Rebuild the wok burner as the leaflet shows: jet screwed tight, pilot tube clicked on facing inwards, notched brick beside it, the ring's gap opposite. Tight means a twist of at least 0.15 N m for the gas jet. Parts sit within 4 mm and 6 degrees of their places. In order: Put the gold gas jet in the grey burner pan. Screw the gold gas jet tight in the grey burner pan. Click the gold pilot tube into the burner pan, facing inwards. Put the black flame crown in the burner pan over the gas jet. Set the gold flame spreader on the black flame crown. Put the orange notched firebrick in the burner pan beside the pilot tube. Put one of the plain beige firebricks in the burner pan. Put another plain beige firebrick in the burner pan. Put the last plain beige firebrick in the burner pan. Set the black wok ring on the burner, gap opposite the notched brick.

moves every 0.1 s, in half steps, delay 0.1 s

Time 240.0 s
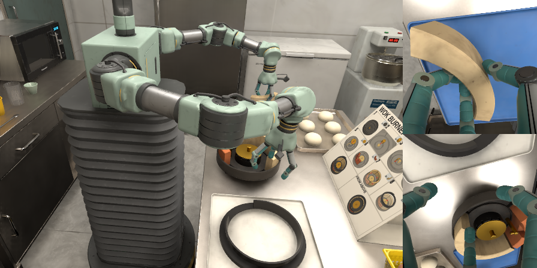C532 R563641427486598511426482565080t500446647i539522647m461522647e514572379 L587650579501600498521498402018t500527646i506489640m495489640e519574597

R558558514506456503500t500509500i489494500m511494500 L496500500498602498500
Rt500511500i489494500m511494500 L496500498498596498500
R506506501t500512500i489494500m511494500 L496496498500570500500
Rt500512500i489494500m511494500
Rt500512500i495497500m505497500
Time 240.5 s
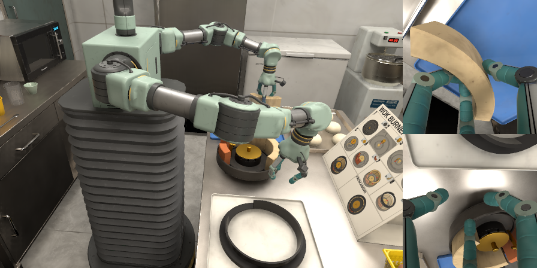C532 R570649429482598511416479549048t500461647i525514647m475514647e520576388 L587651579500600496464497407018t500527646i506489640m495489640e519574597

Rt500513500i495497500m505497500
Rt500513500i496498500m504498500
Rt500503499i494496498m506496498
Rt500510495i484491492m516491492
Rt500504499i496498498m504498498
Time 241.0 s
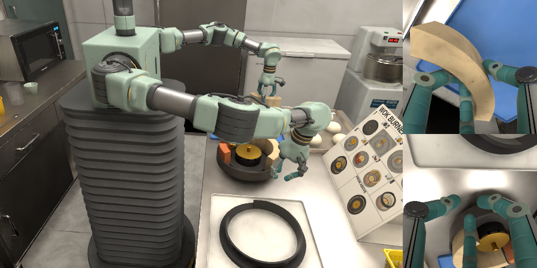C532 R570649429482598511416479550019t500478645i513508645m487508645e520576388 L587651579500600497462497408018t500527646i506489640m495489640e519574596

Rt500509497i492496496m508496496 L496494496
Rt500511496i490494494m510494494
Rt500497502i506503503m494503503
Ri511506505m489506505
hold
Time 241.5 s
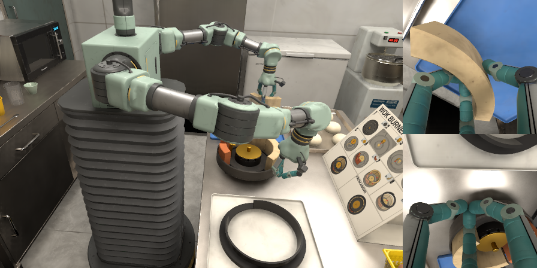C532 R570649429482598511416479550014t500482645i512506644m488506644e520576388 L587651579500600497462497408018t500527646i506489640m495489640e519574596

hold
L496494496
B500498501
B498491504
B497481510
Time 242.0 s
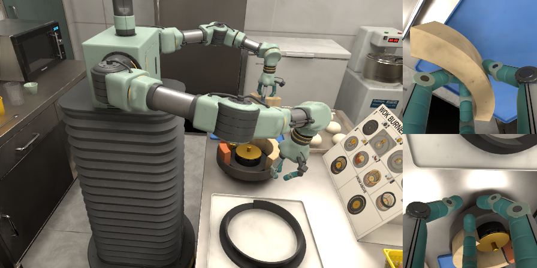C532 R570649429482598510416479549024t500480646i517509646m483509646e520576387 L586651578500600496462497407018t500527646i506489640m495489640e518574596

B495470515
B494461520
B492451524
B491444528
B490437532
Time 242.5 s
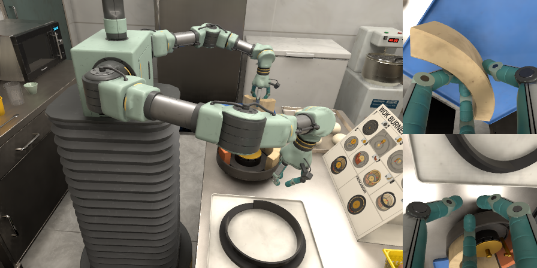C532 R569649418482598509412479543024t500480646i517509646m483510646e522576373 L574651568500600497469497405018t500527646i506489640m495489640e506574581

B490433534
B490429536
B489427537
B489426537
B489427536
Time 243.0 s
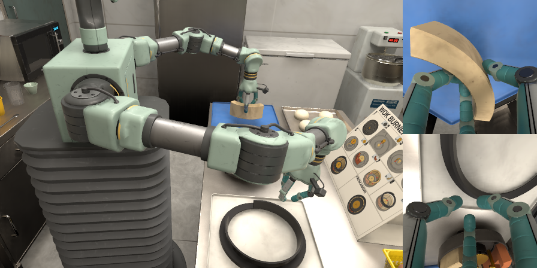C532 R570649403481598507408479533024t500480646i517509646m483510646e527576355 L558651552500600497480497402018t500527646i506489640m495489640e490574560

B490430535
B490435533
B491441530
B492449526
B493457522
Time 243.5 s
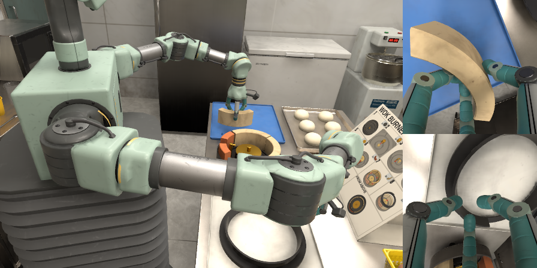C532 R572649386480598505405479522024t500480646i517509646m483510646e536576334 L543651533501600497491497400018t500527646i506489640m495489640e475574533

B495466517
B496476512
B498487507
hold
hold
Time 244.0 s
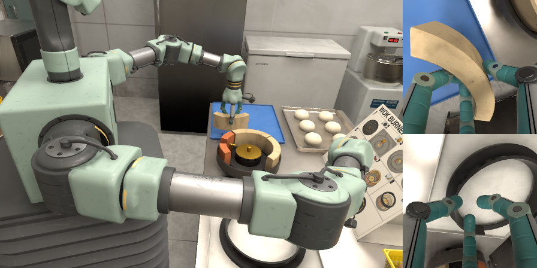C532 R574649379480598504404479518024t500480646i517509646m483510646e540576324 L538650525501600497496497400018t500527646i506489640m495489640e468574519

hold
hold
hold
hold
R499498494 L501452466500502500500
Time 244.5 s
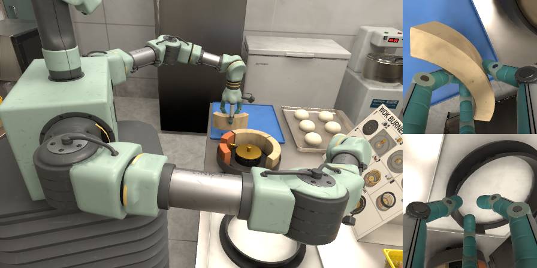C532 R574649380480598504404479518024t500480646i517509646m483510646e540576324 L538651526501600497496497400018t500527646i506489640m495489640e468574520

R502498496 L504414437500506500500
R502498496 L509382409500508500500
L508380397500508500500
L511396386500508500500
L512416376500508500500
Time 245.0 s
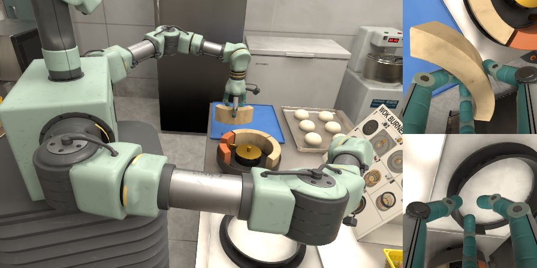C532 R574649380480598504404479518024t500480646i517509646m483510646e540576324 L539632510501600497491497400018t500527646i506489641m495489640e468563519

L513442366498508500500
L514464356498508500500
L515484350498508500500
L515496344500508500500
L515510346500508500500
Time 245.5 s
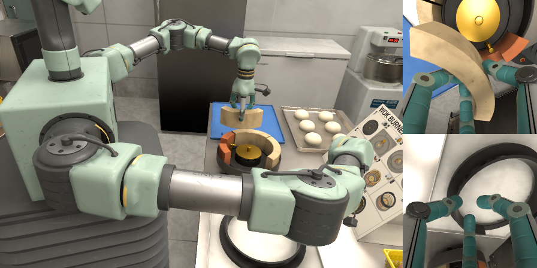C532 R574649380480598504404479518024t500480646i517509646m483510646e540576324 L543625480501600496486497401018t500527646i506489641m495489640e478558511

L515522346500508500500
L515536350498508500500
L512542360498508498500
L508534401
L503516447
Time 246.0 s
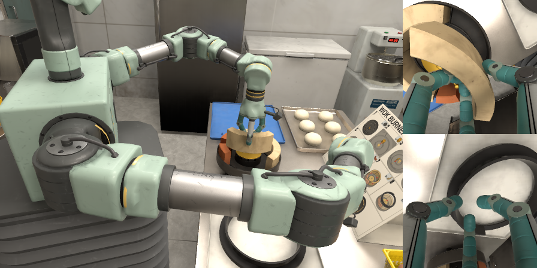C532 R574649379480598504404479518024t500480646i517509646m483510646e540576324 L546633451501600496480496402018t500527646i506489641m495489640e492563498

hold
L496494500
hold
hold
hold
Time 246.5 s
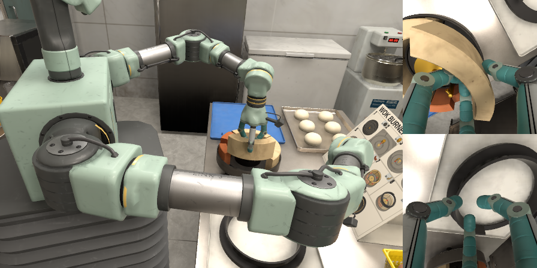C532 R574649379480598504404479518024t500480646i517509646m483510646e540576324 L546633449501600496480496402018t500527646i506489641m495489640e493563497

hold
L498496502
R496496500
hold
L496496502
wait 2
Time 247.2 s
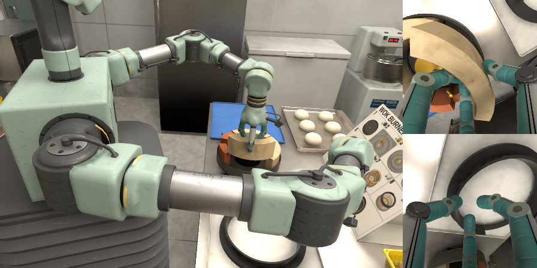C532 R574649379480598504404479518024t500480646i517509646m483510646e540576324 L547633449501600496480496402018t500527646i506489641m495489640e493563497

hold
L496502500
L494508501
L494522503
R496498500 L496532502
L498548502
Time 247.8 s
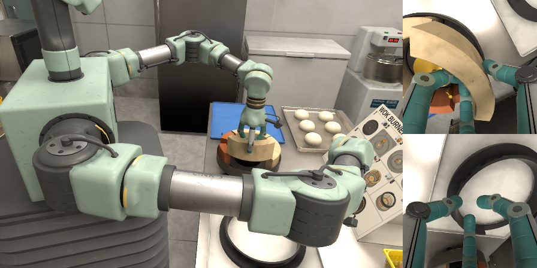C532 R574649379480598504404479518024t500480646i517509646m483510646e540576324 L546636450501600496480496402018t500527646i506489641m495489640e492566498

L498560500
L496566496
L495562492
L495548492
L495532494
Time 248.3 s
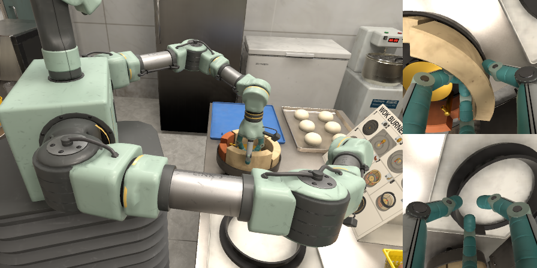C532 R574649380480598504404479518024t500480646i517509646m483510646e540576324 L546649449501600496480496402018t500527646i506489641m495489640e494574497

L496518500
L498510502
L498508504
L498504504
L498502502
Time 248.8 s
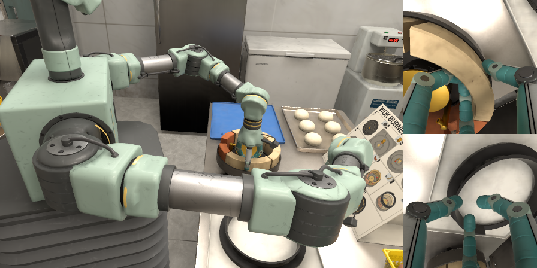C532 R574649380480598504404479518024t500480646i517509646m483510646e540576324 L546654449501600496480496402018t500527646i506489641m495489640e494576497

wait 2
L498500500t500475488i486512489m512511490
Lt500488495i500504499m499503499
L498500502t500504500i517494505m482493505
L498500504500502500500t500509501i523490506m477490507
L499500508t500510501i525490506m475490506
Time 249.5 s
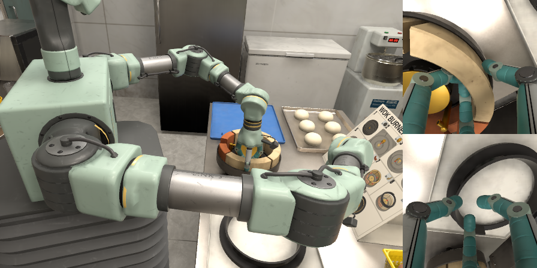C532 R574649379480598504404479518024t500480646i517509646m483510646e540576325 L546654449501600496480496402029t500529646i513486643m487485643e494577497

L499490506500500500500i516497502m484498502
L496452504t500502500i506501500m494502500
L496410500t500499500m500503500
L495382492500494500500i499501500
L490386479498484500500t500496500i497502500m503502500
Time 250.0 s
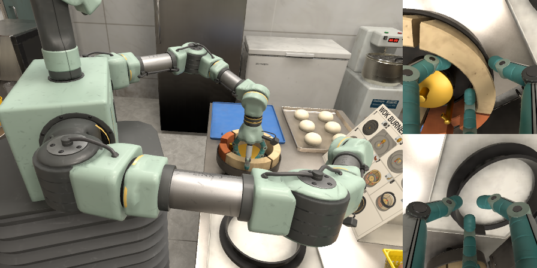C532 R574649380480598504404479518024t500480646i517509646m483510646e540576324 L546646451501600496480496402057t500536647i532481647m469482647e493570498

L476426442496458500500t500496499i495503499m504503499
L460470405494430501500t500489497i488507496m512507496e518514478
L447510377492408501500t500496500i496503500m504502500e529566467
Re501502510 L444526365490396499500t500496499i496503499m505503499e532594459
L442536359488390497500t500502501i503499502m498499502e535606444
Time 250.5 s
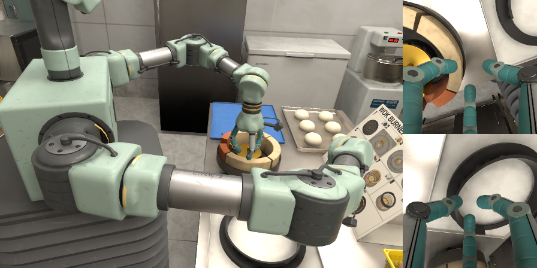C532 R574649379480598504404479518024t500480646i517509646m483510646e540576325 L540636435503600493520493402039t500528646i524486645m476487645e496573494

L439536357489388495500t500498500i498501500m502501500e537596430
L437536354489386493500t500502501i502499501m499499501e541590407
L437538350491384491500t500495501i496502501m503502501
L436538346491382491500t500496501i493504501m503502501
L436538346493382489500t500495500i496502500m504502500
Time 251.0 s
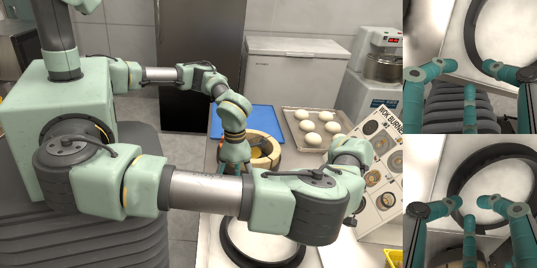C532 R574649379480598504404479518024t500480646i517509646m483510646e540576325 L528644405514599493583484447036t500526647i523487647m478487647e504591474

L450528378495406490500t500494500i495503500m505503500
L469516429t500495498i494503497m507504497
Lt500499500i499500500m501500500
Lt500496499i495503498m505503498
Lt500501501i502499501m498499501
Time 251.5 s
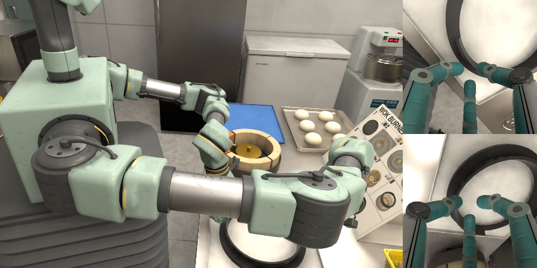C532 R574649379480598504404479518024t500480646i517509646m483510646e540576325 L521649386521598499598479494022t500520646i516491646m484491646e508596456

L498498502500500500500t500497499i496502499m504502499
R498506500 L498508500t500501500i502499501m499499501
R500536502 L500538500500498500500e494518505
R502566504 L502566502t500501501m498499501e492522505
R501582506 L502582504e494518505
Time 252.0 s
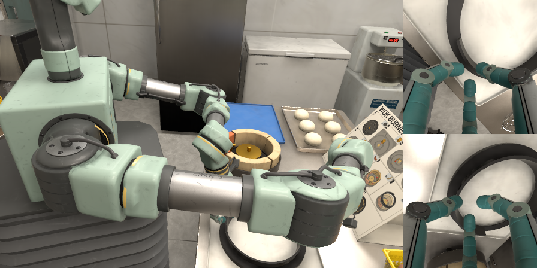C532 R574652379480598504404479518024t500480646i517509646m483510646e540579326 L521653386521598499598479494021t500519646i516491646m484491646e507598456

R500574504 L500574502e496512502
R496550502 L498550502e500500500
Rt500504500i496498500m504498500 Lt500495500i497502500m504502500e502492500
R496504500 L498504500
Rt500504500 Lt500495500i496502500m504502500e504486502
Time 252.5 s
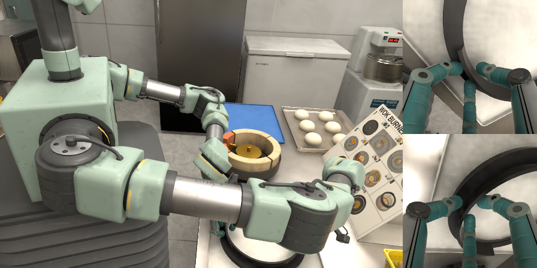C532 R575664380480598504404479518020t500482646i516509646m484509646e540585328 L522665386521598499598479495018t500516647i515491646m485491646e507598456

Rt500504500i496498500m504498500 Lt500495500i496502500m504503500
Rt500504500i496498500m504498500 Lt500499500i496502500m504502500e504484502
Rt500504500i496498500 Lt500501500i496502500m504503500
Rt500505500i496497500m504498500 Li496502500m504503500
Rt500499500i496497500m504497500 Li496503500m502502500
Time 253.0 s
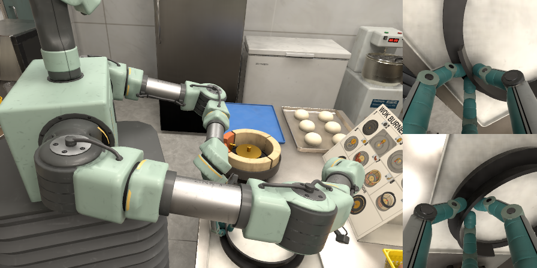C532 R575664380480598504404479518010t500487647i511507647m489507647e540586328 L522665386521598499598479495009t500514647i510494647m491494647e508596456

Ri495497500m504497500 Li496503500m500500499
Ri495496499m505497499 Li495503500
R498498500i495496499m505496499 Lt500497498i497502498m504503498
Rt500508497i491494494m508494495 Lt500488494i487508490m515509491
Rt500517491i481488485m518489486 Lt500480489i478514481m524514483
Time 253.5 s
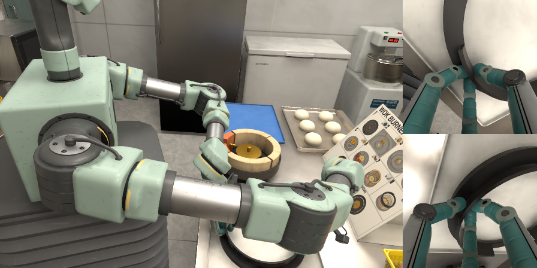C532 R575664380480598504404479518005t500485647i507505648m493505647e540586328 L522665386521598499598479495005t500514647i506495647m492495646e508596456

R496480502t500524486i473483475m526484476 L496480504500502500500t500477487i474516477m527516478
R492456505500502500500 L493458511500504500500
R476432519500514500500i474484477m526485478 L480434546500514500500
R453414537500528500500m525485478 L461418590498528500500t500479487
R429410555500542500500 L447414632500540500500
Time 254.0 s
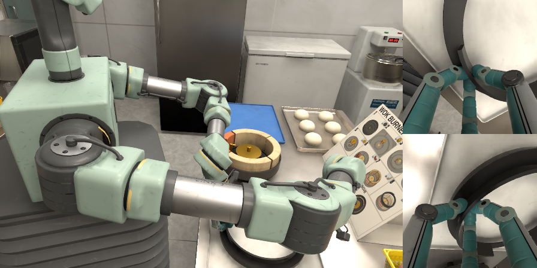C532 R574660381479598504404479519000t500488646i505504646m495503645e540583327 L522660388520598499598480492000t500511646i505496646m495496645e509592458

R418410566500546500500 L441414651500546500500
R414414569500550500500 L445418654500550500500
R414418567500550500500 L449420652500550500500
R416426569500550500500 L459426651500550500500
R421434574500550500500 L469434654500548500500
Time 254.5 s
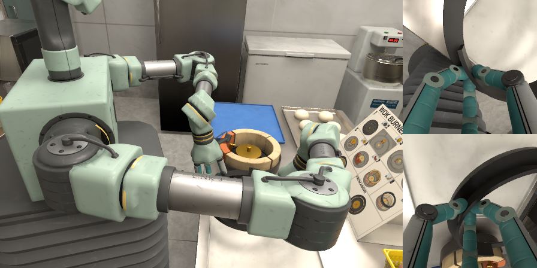C532 R557642395483598511417479552000t500488646i505504646m495503645e540575323 L511643420519598491589479459000t500511646i505496645m495497645e493575498

R432446585500550500500 L486450658500548500500
R443460594500550500500 L500464663500548500500
R456478601500550500500 L519480667502550500500
R465492608500548500500 L533492670502550500500
R473502613502548500500 L545500670502550500500
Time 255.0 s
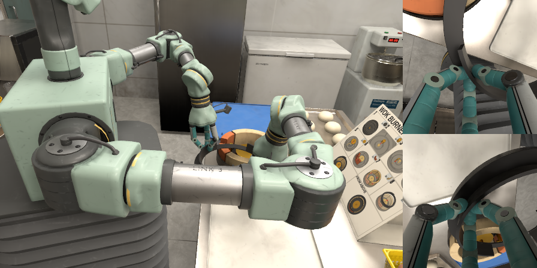C532 R545634411487598515437480575000t500488646i505504646m495503645e541575332 L509635450515598485572479433000t500511646i505496645m495497645e468568520

R476506619502550500500 L551506670500550500500
R476508621502550500500 L555508667500550500500
R476508623502550500500 L557508663502550500500e484496506
R480506597502538500500 L543504626502538498500e504492498
R487502556 L525498574502524498500
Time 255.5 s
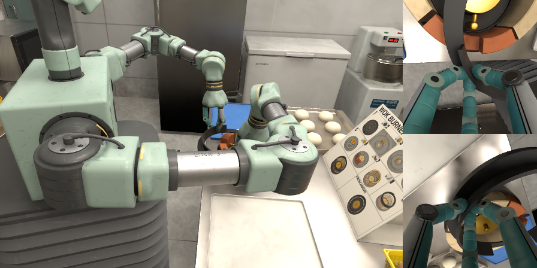C532 R540637439494598519470480593000t500488646i505504646m495503645e539580359 L521638488508598480541479411000t500511646i505496645m495497645e452567527

L506494523502510498500
L500492500
R499492492500502500500
L498492496
hold
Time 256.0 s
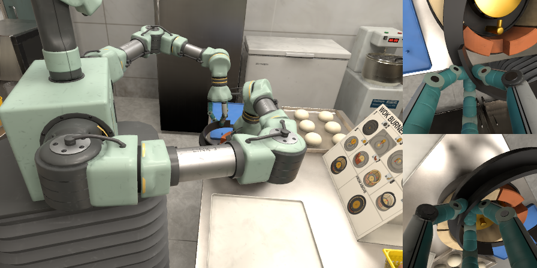C532 R539637444495598520477479595000t500489646i505504646m495503645e538580361 L523638494507598480535479409000t500512646i505497645m495497645e452567527

hold
B499504496
B498509490
B496516483
R498494498 B495521478
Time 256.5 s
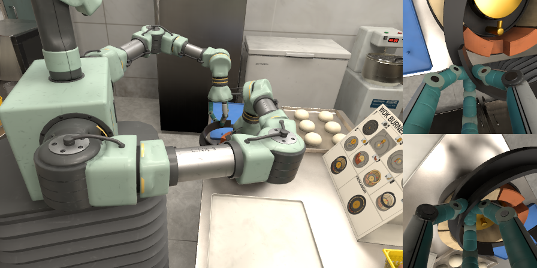C532 R539637443495598520479479595000t500489646i505504646m495503645e536580361 L524638495507598480533479408000t500512646i505497645m495497645e454567529

B493527472
B492533465
B491539459
B491544454
B490548449
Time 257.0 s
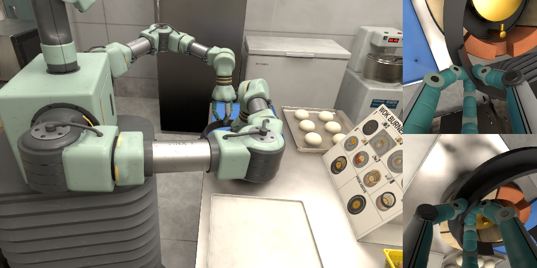C532 R537637445498598521490479597000t500489646i505504646m495503645e524580364 L528638497505598479523479405000t500512646i505497645m495497645e463567540

B489552444
B488556440
B487560436
B487564433
B487567430
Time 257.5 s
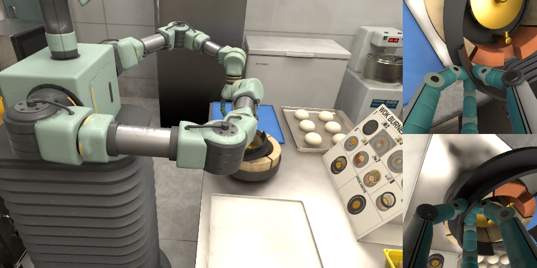C532 R535637446501598521508479598000t500489646i505504646m495503645e509580368 L536638499501598479505479402000t500512646i505497645m495497645e478567552

B486569428
B486570426
B486571425
B486571424
B486571424
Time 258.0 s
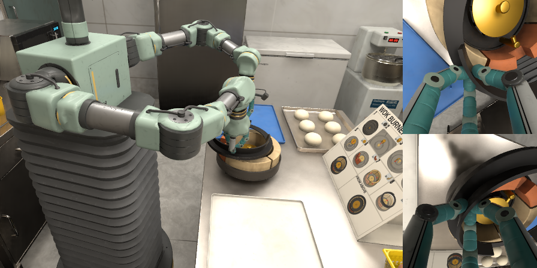C532 R532637450507598520534479592000t500489646i505504646m495503645e483580383 L548638500495598480478479405000t500512646i505497645m495497645e510567568

B486571425
B486571426
B486569428
B487567430
B488564432
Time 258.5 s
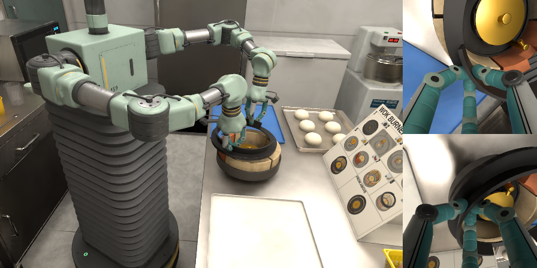C532 R530637453512598517556479580000t500489646i505504646m495503645e466580401 L558638498490598481454479414000t500512646i505497645m495497645e539567573

B488561435
B488557439
B488553444
B489548449
B490544454
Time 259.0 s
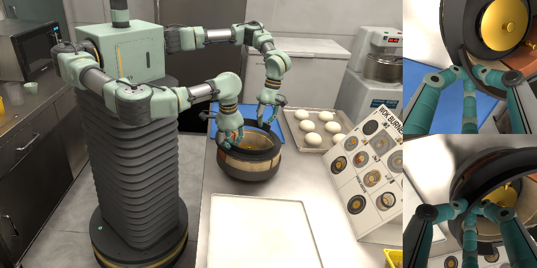C532 R530637455515598515571479567000t500489646i505504646m495503645e458580415 L566638494486598484438479424000t500512646i505497645m495497645e559567572

B492539459
B493534464
B494527470
B494522476
B496516483
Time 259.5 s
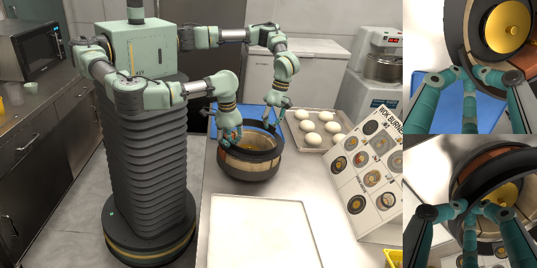C532 R530637458517598512580479556000t500489646i505504646m495503645e452580429 L572638491484598486428479434000t500512646i505497645m495497645e576567568

B497510490
hold
hold
hold
R494504505 L496504504500500500500
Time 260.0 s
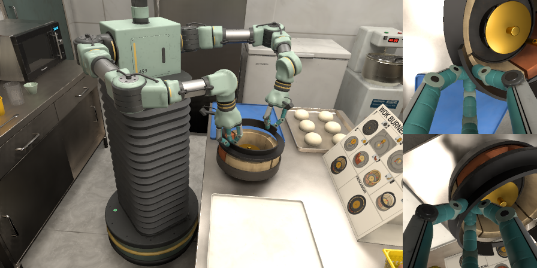C532 R530637458517598512582479554000t500489646i505504646m495503645e451580430 L572638490484598486426479436000t500512646i505497645m495497645e578567568

R495516511 L497516510
R495522511 L497522510
R496520504 L495520509
R494516501 L494514503
R494512499 L494510501
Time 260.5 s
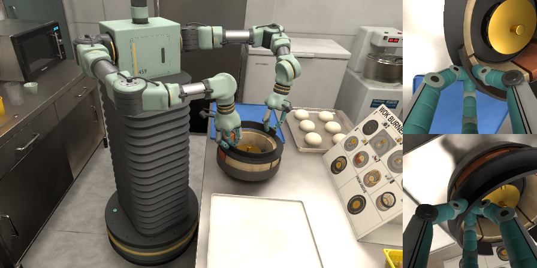C532 R530641459517598512582479554000t500489646i505504646m495503645e452583431 L572642491483598487426479436000t500512646i505497645m495497645e578569568

R494508499 L494504501
L494500501
hold
hold
L496492502
hold
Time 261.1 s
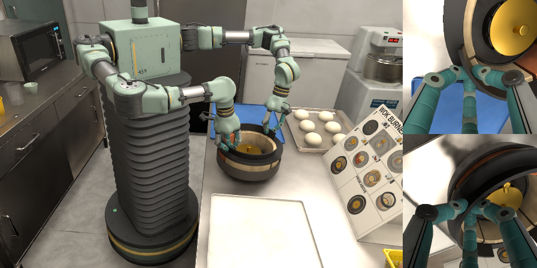C532 R530643459517598512582479554000t500489646i505504646m495503645e452584431 L572644491484598486426479436000t500512646i505497645m495497645e579570568

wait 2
R496500498t500520488i476485479m524486480 L494498501t500486492i484510488m516510488
Rt500511493i487491488m513492489 L494500501t500498499i497502498m503502498
Rt500499499i503500498m497501498 Lt500501500i501499500m499499500
R494494499t500492501i511505501m488506501 L494494501t500502500i502499500m498499500
R492464501t500492501i511505502 L494464501t500503500i503499500m497499500
R484432502t500493501i510504502m490505502 L490428503t500506500i507496500m493496500
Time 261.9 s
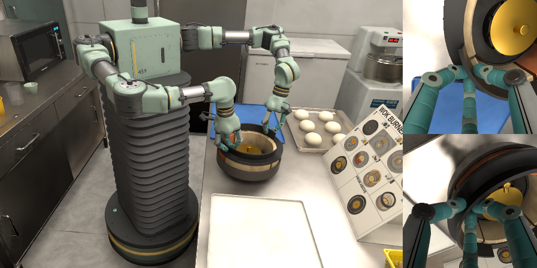C532 R529642459517598512582479554016t500482646i513509646m487508646e452584431 L572643491484598487426479436007t500515647i508495646m492495646e579569568

R461414510498500502500t500498500i506502501m495502501 L480406516502500498500t500506500i509495500m491495500
R428416519495500507500i502500500m499501501 L463404536503500494500t500502500i509496500m491496500
R400426526493500511500t500501500 L444420564507500491500i505498500m495498501
R387432531491500513500 L428432582509500489500t500499500i502500500
R381436532493500513500i499500500 L417442595511500489500
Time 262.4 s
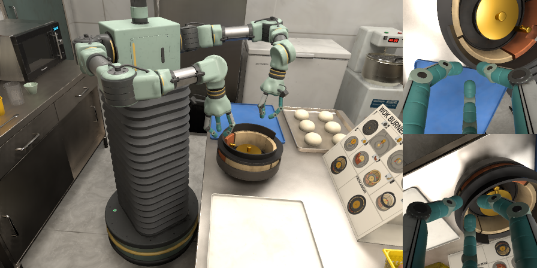C532 R515626462513599508582485555024t500480646i518510647m483510647e445572426 L565626500488599489426484435024t500519647i517490646m483490646e577562576

R386440529493500513500 L419448595513500487500
R418458520495500511500 L440464568
R455476511 L467480535
R484492504
L498498500
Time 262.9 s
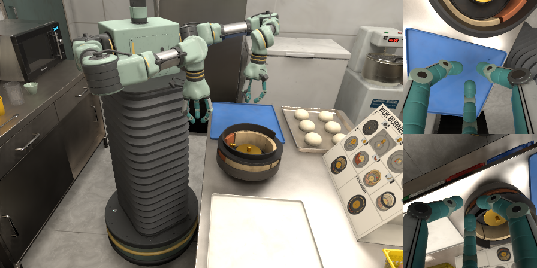C532 R500618466507600504583492555023t500481647i517510647m483510647e439565423 L554619512494600494425492435024t500519647i518490646m483490646e576559584

hold
hold
hold
hold
R494496501 L494494501
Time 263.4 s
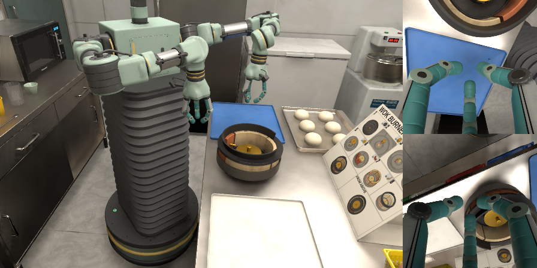C532 R500618466507600505583492555023t500481647i517510647m483510647e439565423 L554619512494600495425492435024t500519647i518490646m483490646e576559584

L494494499
hold
L494496501
hold
hold
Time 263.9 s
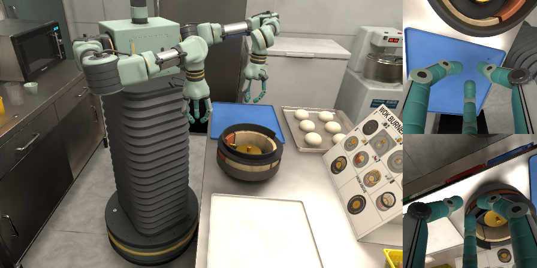C532 R500618466507600505583492555023t500481647i517510647m483510647e439564423 L554619512494600495425492435024t500519647i518490646m483490646e576559583

hold
hold
hold
hold
hold
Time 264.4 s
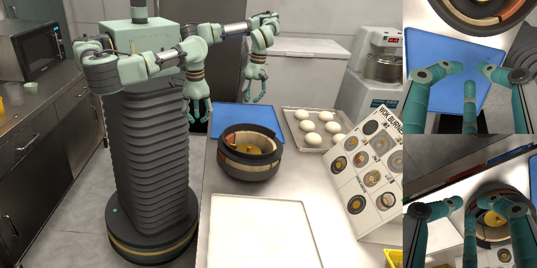C532 R500618466507600505583492555023t500481647i517510647m483510647e439564423 L554619512494600495425492435024t500519647i518490646m483490646e576559583

hold
hold
